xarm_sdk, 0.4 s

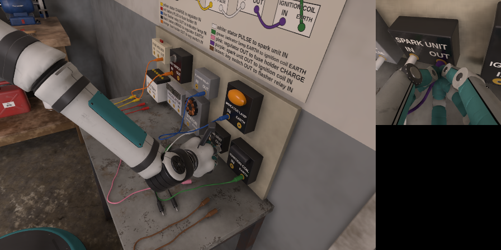R 656 -404 73, 88 18 -43, -30 -48 -83, 2, tips 0 -8 146, 8 -1 148, 2 8 148, -6 10 146, -13 -7 146. Base. Camera 216 -711 553, 59 55 -59, 71 -71 5
arm.set_servo_cartesian([656.5, -404.1, 72.9, -117.4, -21.6, -67.5])
arm.set_gripper_position(13)
arm.move_thumb(0.0, -7.7, 146.3)
arm.move_index(8.4, -0.9, 148.4)
arm.move_middle(1.6, 7.9, 147.9)
arm.move_ring(-6.0, 10.1, 145.7)
arm.move_little(-13.5, -6.6, 146.3)
base.move(0.0, 0.0, 0.0)

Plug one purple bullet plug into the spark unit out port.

arm.set_servo_cartesian([653.6, -403.2, 72.3, -117.3, -21.7, -67.5])
arm.set_gripper_position(0)
arm.move_thumb(0.0, 1.0, 141.4)
arm.move_index(-6.6, 2.0, 139.0)
arm.move_middle(-4.2, -6.2, 139.3)
arm.move_ring(-1.3, 1.6, 140.1)
arm.move_little(-2.9, -0.5, 139.7)
base.move(0.1, 0.0, 0.0)
